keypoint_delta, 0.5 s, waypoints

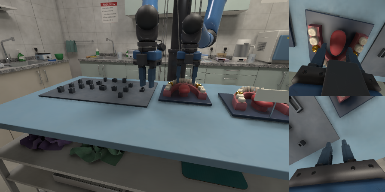R 10 155 499, 0 100 -1, 84 -1 -54, 29. L 187 164 588, 0 100 0, -97 0 23, 57. Base. Camera 1151, 0 38 92, 100 0 0

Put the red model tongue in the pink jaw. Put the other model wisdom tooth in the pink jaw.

R500500500 L587480502497500486500500512 B500500500
